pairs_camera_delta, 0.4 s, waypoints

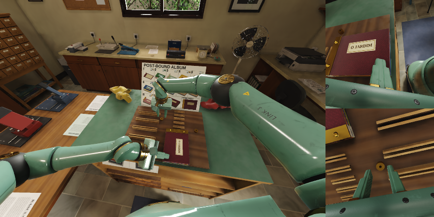R -6 39 671, 0 70 71, -99 -10 10, 34. L 15 221 505, 76 36 54, -22 93 -30, 0. Base. Head -7 46. Camera 571, 0 -70 -72

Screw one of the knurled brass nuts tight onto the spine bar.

R: position x=+0 y=+13 z=+19 rotation rx=+0.0 ry=+0.0 rz=+0.1 | L: position x=+0 y=+3 z=+3 rotation rx=-0.3 ry=-0.2 rz=+0.6 | base forward=+0 left=+0 turn_left=+0.0 | head pan=+0.0 tilt=+0.1
